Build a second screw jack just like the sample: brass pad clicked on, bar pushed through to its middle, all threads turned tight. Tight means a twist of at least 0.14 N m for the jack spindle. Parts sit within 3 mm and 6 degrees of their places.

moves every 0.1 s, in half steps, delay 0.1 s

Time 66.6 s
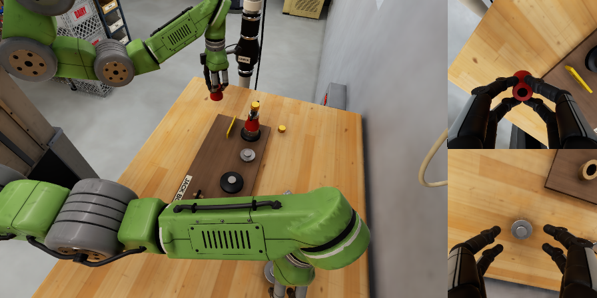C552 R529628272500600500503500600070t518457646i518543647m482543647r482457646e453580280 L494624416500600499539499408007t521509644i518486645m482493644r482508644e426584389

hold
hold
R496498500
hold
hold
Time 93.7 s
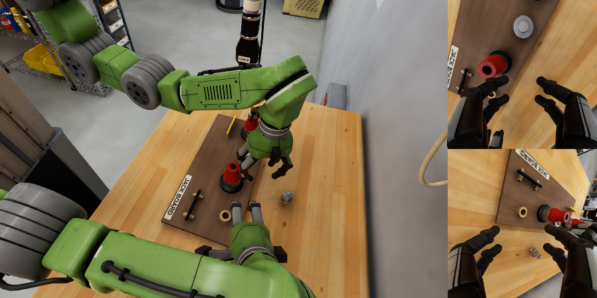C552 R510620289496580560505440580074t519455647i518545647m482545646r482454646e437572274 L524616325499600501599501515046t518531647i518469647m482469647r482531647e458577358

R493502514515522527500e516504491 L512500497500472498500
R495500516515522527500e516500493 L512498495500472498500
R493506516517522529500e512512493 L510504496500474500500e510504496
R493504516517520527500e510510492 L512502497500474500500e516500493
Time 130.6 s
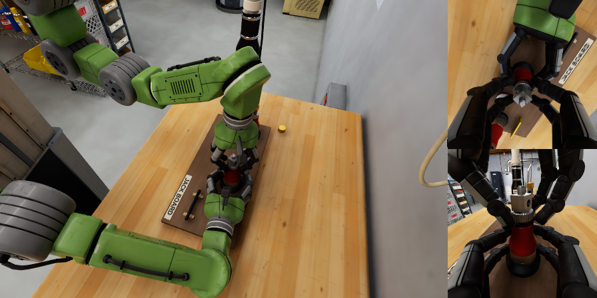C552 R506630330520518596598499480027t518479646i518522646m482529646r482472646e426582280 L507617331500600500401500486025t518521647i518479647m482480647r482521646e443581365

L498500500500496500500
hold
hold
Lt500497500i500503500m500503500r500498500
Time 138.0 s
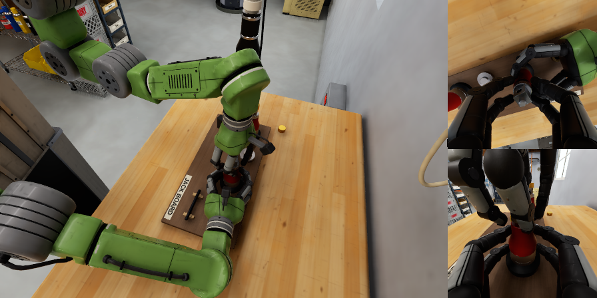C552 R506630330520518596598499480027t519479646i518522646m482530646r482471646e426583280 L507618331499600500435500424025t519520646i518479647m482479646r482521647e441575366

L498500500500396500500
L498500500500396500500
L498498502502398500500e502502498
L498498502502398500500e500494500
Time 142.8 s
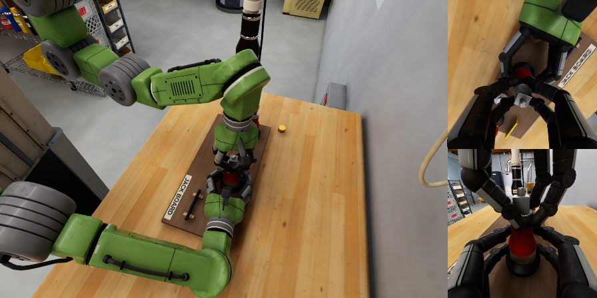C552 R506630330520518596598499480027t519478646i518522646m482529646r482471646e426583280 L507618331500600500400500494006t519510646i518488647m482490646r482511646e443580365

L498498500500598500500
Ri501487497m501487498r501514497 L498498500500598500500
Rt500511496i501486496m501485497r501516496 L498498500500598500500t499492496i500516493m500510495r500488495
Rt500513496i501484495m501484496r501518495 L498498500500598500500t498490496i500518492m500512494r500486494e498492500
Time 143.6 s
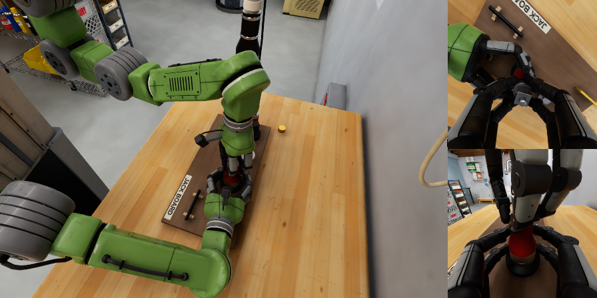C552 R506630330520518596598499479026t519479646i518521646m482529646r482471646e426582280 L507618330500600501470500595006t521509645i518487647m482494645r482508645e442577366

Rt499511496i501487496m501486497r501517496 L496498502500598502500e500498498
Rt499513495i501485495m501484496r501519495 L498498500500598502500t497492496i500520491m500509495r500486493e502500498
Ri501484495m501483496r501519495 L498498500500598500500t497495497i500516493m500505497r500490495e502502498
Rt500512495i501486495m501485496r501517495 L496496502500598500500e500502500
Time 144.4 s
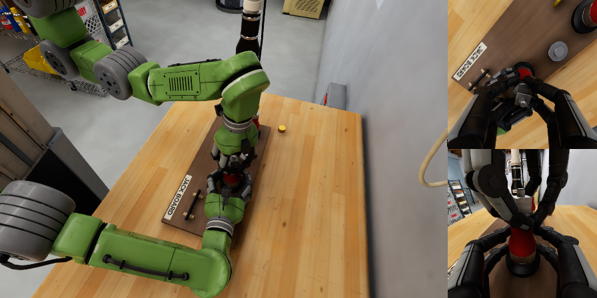C552 R506630330520518596598500480027t518479646i518521646m482529646r482471646e426582280 L507618330500600500594500534005t521509645i518488647m482494644r482510645e441576366

Re506502498 L498498502500596500500t498492497i500517493m500508496r500487495e502500500
L498498502500596500500t498494497i500515493m500506497r500489495
L498498502498598500500t498493497i500516493m500507497r500488495e500500500
L498498502498598500500t498492496i500519492m500509496r500486494e500502500
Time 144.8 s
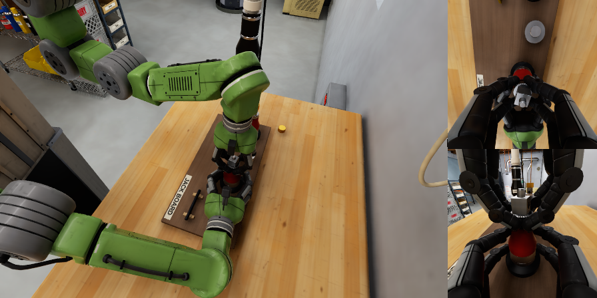C552 R506630330520518596598500480026t518479646i518521646m482529646r482471646e426582280 L506618330500600500594500465005t521509645i518487647m482494644r482510645e441576366

Re502502500 L498498502500598500500t498491496i500520491m500511495r500485493e504506498
L500498502500598500500t498490495i500521490m500512494r500484492e502502498
L500498502500598500500t498491496i500519491m500510495r500485493
Re504500500 L498498502500598500500t498490495i500521490m500511494r500484492e502500500
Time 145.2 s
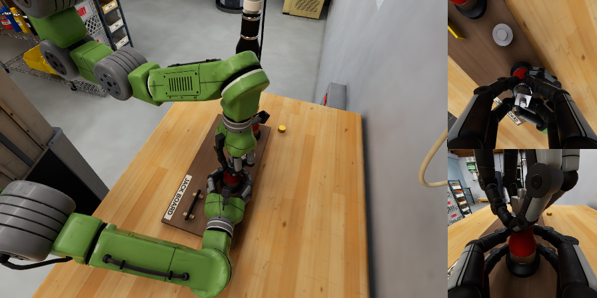C552 R506630330520518596598500480026t518479646i518522646m482529646r482471646e426582280 L507618331500600500556500417005t521508645i518488647m482494644r482510646e441577366

L498498502500598500500e502506500
L500498502498598500500
L500498502498598500500e500496500
L498498502500598500500t497492497i500518492m500508496r500486494
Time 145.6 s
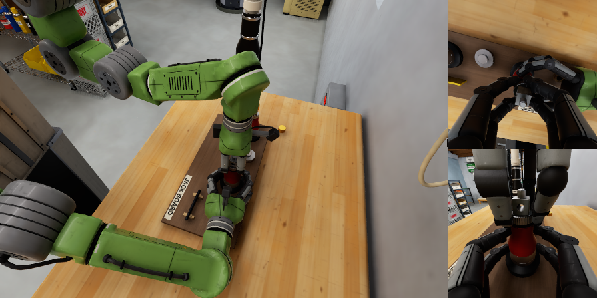C552 R506630330520518596598500480026t518479646i518522646m482529646r482471646e426582280 L507618331499600500488500401004t521508645i518488647m482495644r482510645e441576366

L498498502500590500500t497491496i500520491m500510495r500484493
L498498500500558500500t497492496i500518492m500508496r500486493
L498500500500522500500t498494497i500515494m500505498r500489495
Lt498493497i500516493m500506497r500488495
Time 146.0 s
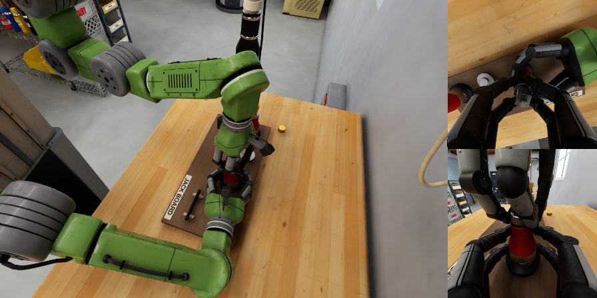C552 R506630330520518596598500480026t518479646i518522646m482529646r482471646e426582280 L507618331500600500433500426005t521508645i518488647m482495644r482510646e441574366

Lt498492496i500518492m500508496r500486493
Li500519492
Lt499496497i500513494m500503498r500491495
L498498500t499505500i500501498m500493501r500502499
Lt498511501i500493500m500485503r500510501
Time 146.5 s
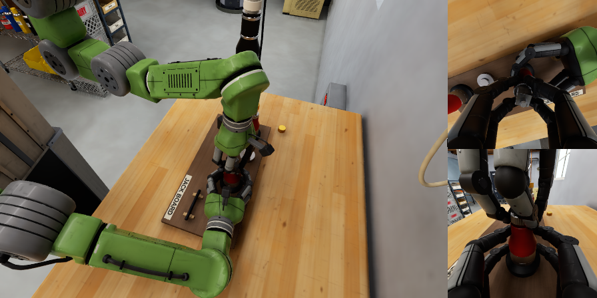C552 R506630330520518596598500480026t518479646i518522646m482529646r482471646e426582280 L507618331500600500433500426005t521509645i518488646m482495643r482510645e441574366

Lt498511502i500491501m500484504r500511502
Lt498510502i500491501m500484504r500511502
Rt500511496i501486496m501486497r501516496 Lt499504500i500495500m500493501r500504500
Rt500509496i501489497m501489498r501513497 Lt499500500i500499500m500499500r500501500
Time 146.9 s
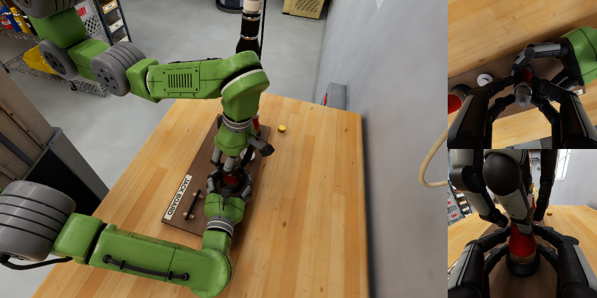C552 R506630330520518596598499480026t518479646i518522646m482529646r482471646e426582280 L507618331500600500433500426026t519522647i518479647m482478647r482521647e441574366

Ri501489497m501489498r501513497 Lr500499500
Ri501489497m501488498r501513497
Ri501489497m501488498r501513497 Lm500501500
hold
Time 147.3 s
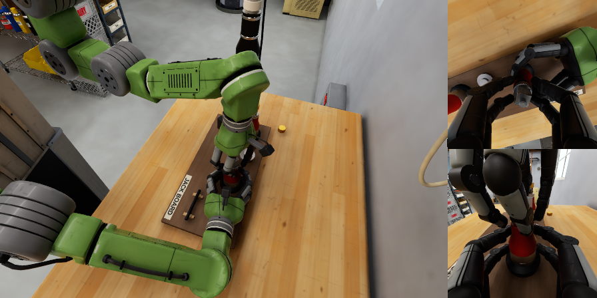C552 R506630330520518596598499480027t519479646i518522646m482530646r482471646e426582280 L507618331500600500433500426025t518521647i518479647m482479647r482521647e441574366

hold
L498500502500458500500
L498500502500416500500
L498498500500398498500
L498498500500398498500
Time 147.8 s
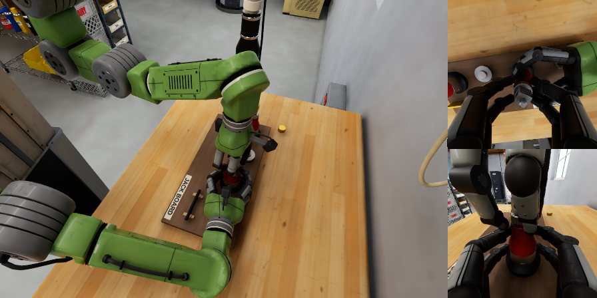C552 R506630330520518596598499480027t519479646i518522647m482530646r482471646e426582280 L507618331499600500458500409025t518521647i518479647m482479647r482521647e441576366

L498498500500396500500
Ri501488496m501488497r501513497 L498498500500396500500e504508496
L498498500500398500500
L498498500500398500500e504502498
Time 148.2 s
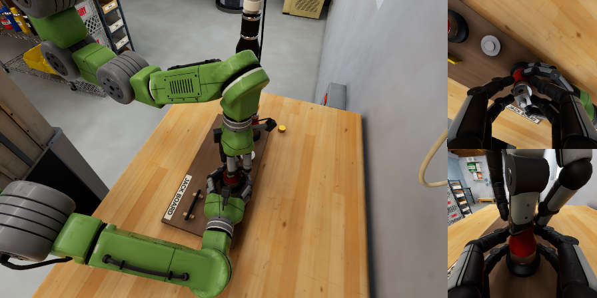C552 R506630330520518596598499480027t519479646i518522647m482530646r482471646e426582280 L507618331500600500532500405025t518521647i518479647m482479647r482521647e442579366

L498500500500396500500e502498498
L498500500500396500500
Re502504500 L498500502500398500500e502498500
L500498502500398500500
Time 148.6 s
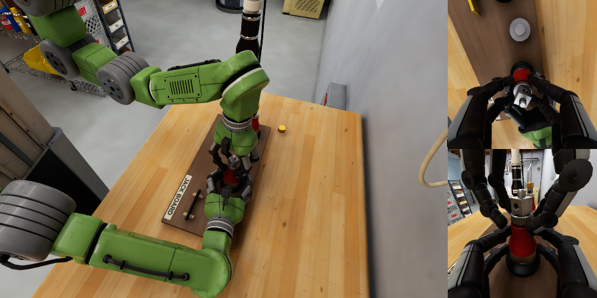C552 R506630330520518596598499480027t519479646i518522646m482529646r482471646e426582280 L507618331500600500588500453025t518521647i518479647m482479647r482521647e442580366

L500498500500396500500
L498500500500396500500
L498498500500396500500
L498498500500398500500
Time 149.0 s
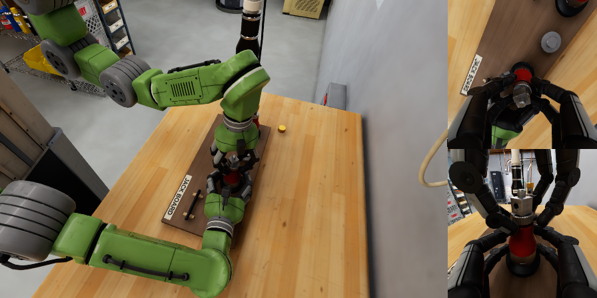C552 R506630330520518596598499480027t519479646i518522646m482529646r482471646e426582280 L507618331500600500596500526025t518521647i518479647m482479647r482521647e443582365

L498498500500398500500
L498500502500396500500
L500500502500396500500
L500500502500398500500
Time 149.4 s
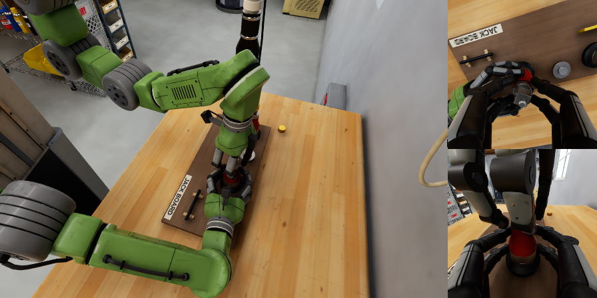C552 R506630330520518596598499480027t519479646i518522646m482529646r482471646e426582280 L507618330500600500552500586025t518521647i518479647m482479647r482521647e444584365

L498498502500398500500
L498498502500396500500
L498500502500396500500
L498500502500396500500
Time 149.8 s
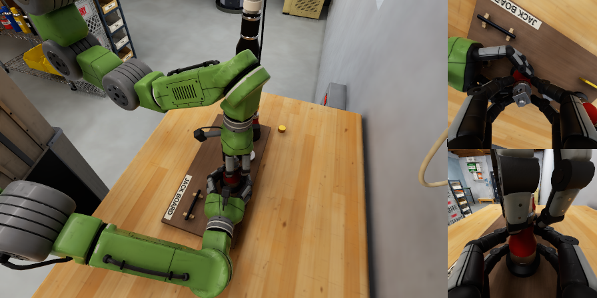C552 R506630330520518596598499480027t519479646i518522646m482529646r482471646e426582280 L507618331500600500479500598025t518521647i518479647m482479647r482521647e444583365

L496498502500398500500
L496498502500398500500
L496498500500396500500
L498500500500396500500
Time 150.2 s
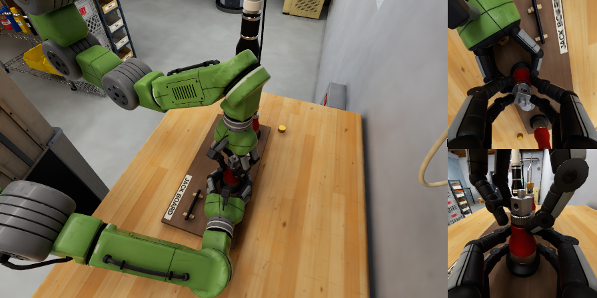C552 R506630330520518596598499480027t519479646i518522646m482529646r482471646e426582280 L507618331500600501418499557025t518521647i518479647m482479647r482521647e444583365

L498500502500396498500
L498500502500404498500
L496498500500440500500
L498498500500478500500
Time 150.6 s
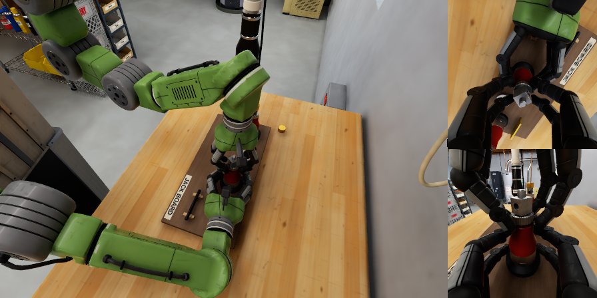C552 R506630330520518596598499480027t519479646i518522646m482529646r482471646e426582280 L507618331500600501400500494025t518521647i518479647m482479647r482521647e443584365

hold
hold
Lt500497500i500503500m500503500r500497500
Lt500495500i500505500m500506500r500495500
Lt500495500i500505500r500494500
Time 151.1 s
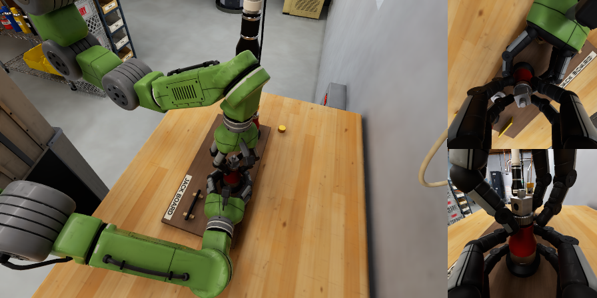C552 R506630330520518596598499480027t519479646i518522646m482529646r482471646e426582280 L507618331500600501403500476024t518520647i518480647m482480647r482520647e444583365

Lt500495500i500505500m500506500r500494500
Lt500494500i500505500m500506500r500494500
Lt500499500i500505500m500506500r500494500
Li500501500m500506500r500494500
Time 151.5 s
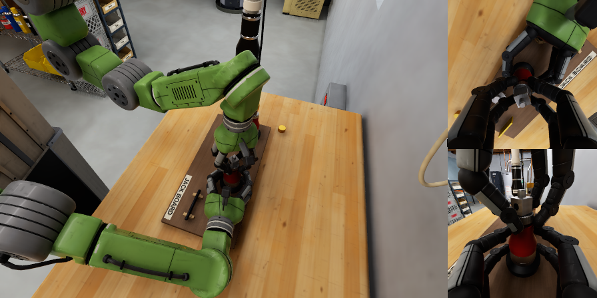C552 R506630330520518596598499480027t519479646i518522646m482529646r482471646e426582280 L507618331500600501403500477013t518514647i518485647m482486647r482513647e443583365

Lt500501499m500501499r500493499
Lr500492499
Lt500494498i500508497m500507497r500493497
Lt500489496i500516494m500516494r500487493
Lt500485494i500522490m500522490r500481489
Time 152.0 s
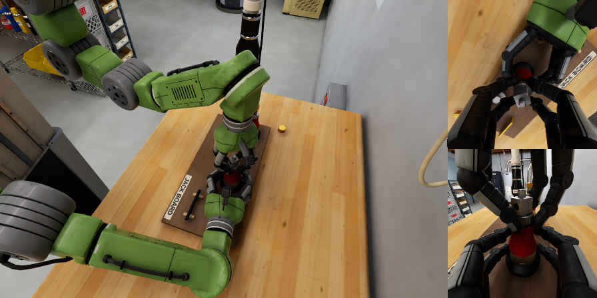C552 R506630330520518596598499480027t519479646i518522646m482530646r482471646e426582280 L507618331500600501403500477012t518514647i518486647m482490646r482509648e443583365

Lt500488495i500520491m500517492r500483491
Lt500490496i500515494m500512495r500487494
R498500502 Lt499489495i500517492m500513494r500485493
Lt499487495i500519491m500515493r500483492
L498498500498498500500t499486494i500522490m500517492r500481491
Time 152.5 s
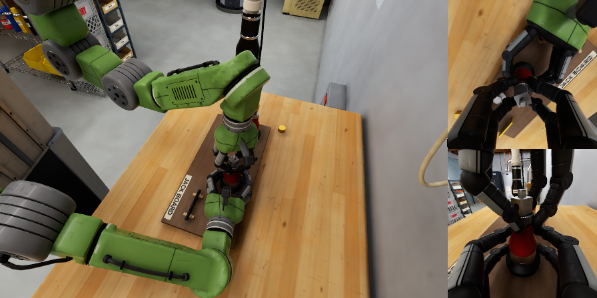C552 R506630330520518596598499480027t519479646i518522646m482530646r482471646e426582280 L507618331500600501403500477010t519513646i518487647m482493646r482508646e443583365

Ri501486495m501486497r501515496 Lt499490496i500516493m500511495r500487494
Rt500511496i501483494m501484496r501517496 Li500517493m500512495r500486494
Rt500509497i501487495m501487497r501514497 L498498500500506500500t499488495i500520491m500515493r500483492
Rt500510497i501485495m501485497r501516497 L498498500500540500500t499486494i500522490m500517492r500482491
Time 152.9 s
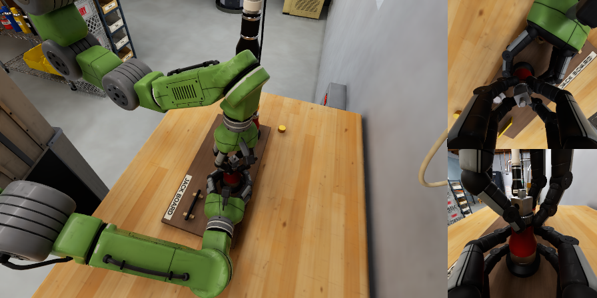C552 R506630330520518596598499480027t519479646i518522646m482530646r482472646e426582280 L507618331500600500403500476010t519513646i518487647m482493646r482508646e443584365

Rt500512496i501483494m501483496r501518496 L498498500500578500500t499488495i500519491m500514493r500484492
Ri501482494m501482496r501519495 L498498500500596500500t498490496i501517492m501510495r501487493
Ri501482494m501482496r501519495 L498498500498600500500t498489495i501519491m501510495r500485492
Ri501483494m501482496r501519495 L498498500498602500500i501522490m500514492r500483491
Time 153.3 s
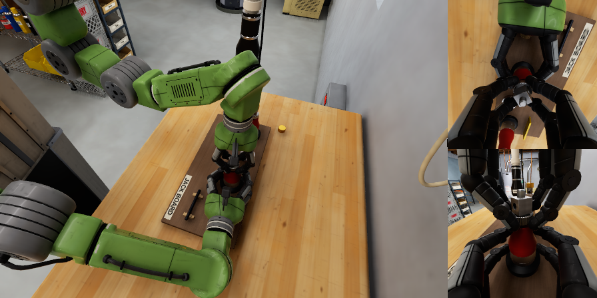C552 R506630330520518596598499480026t519479646i518522646m482529646r482471646e426582280 L507618331500600501401500513010t520512646i518486647m482495645r482507646e443582365

L498498500500602500500t498488495i501523490m500516492r500482491
L496498498500600500500i501523490m500515492
L496498500500600500500i501523489
L496498500500600502500i501523489
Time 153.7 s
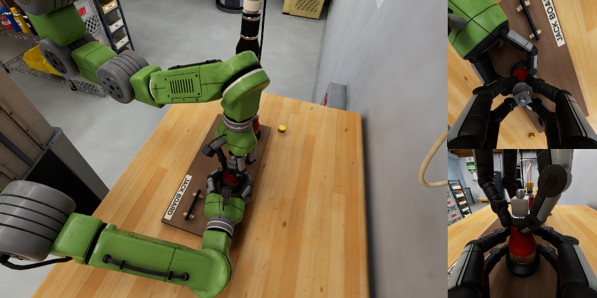C552 R506630330520518596598499480026t519479646i518521646m482529646r482471646e426582280 L507618331500600500442500582010t520512646i518486647m482496645r482507646e442578366

L496498500500594502500i501523489e502494500
L498498502500560500500i502523490
Rt499514495i501485495m501483496r501519495 L496498502500524500500i502523489
Li502523489
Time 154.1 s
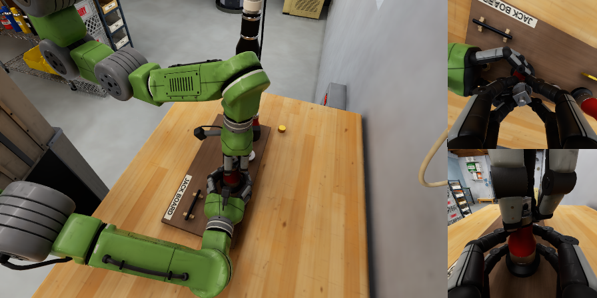C552 R506630330520518596598499480026t519478646i518521646m482529646r482471646e426583280 L507619330500600500497500600010t520511646i518486647m482497644r482507646e442577366

Li502523489
Ri501485495m501483496r501519495 Lt498492496i502518492m500510494r500486493
Lt499497499i501506498m500504498r500495498
L498496502t500501500i500499500m500499500r500501500
Lt500501500i500499500m500499500r500501500
Lt500502500i500499500m500498500r500501500
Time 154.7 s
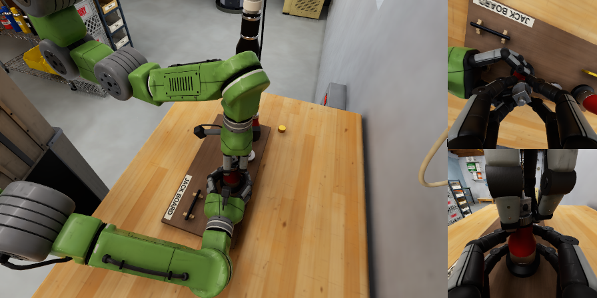C552 R506630330520518596598499480026t518479646i518521646m482529646r482471646e426583280 L507618330500600500502500600012t521512646i518484648m482496645r482509646e441577366

Lt499503500i500499500m500498500r500502500
Lt499506500i500496500m500492501r500507500
Lt498509500i500493499m500484501r500510500
Lm500482501
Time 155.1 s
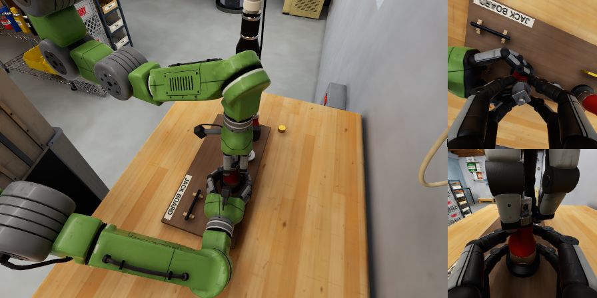C552 R506630330520518596598499480026t518479646i518521646m482529646r482471646e426583280 L507618331500600500502500600020t520517646i518481648m482491645r482513646e442576366

Lt499502500i500498499m500486501
Li500502500m500496501
Li500503500m500501501r500501500
Lr500501500
